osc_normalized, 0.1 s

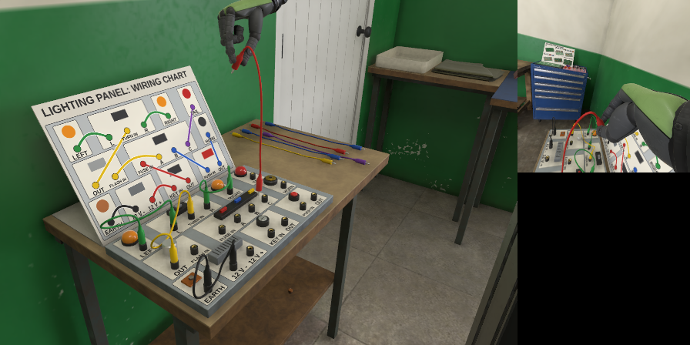R 457 -339 1167, 15 45 -88, 91 28 30, 0, tips 15 37 124, 16 59 126, 7 45 63, -10 43 55. Camera 559 436 1332, -16 -87 -47, -98 18 1

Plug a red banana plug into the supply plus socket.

[0.000, 0.000, 0.000, 0.000, 0.000, 0.000, 1.00, 0.000, 0.000, 0.000, 0.000, 0.000, 0.000, 0.000, 0.000, 0.000, 0.000, 0.000, 0.000]
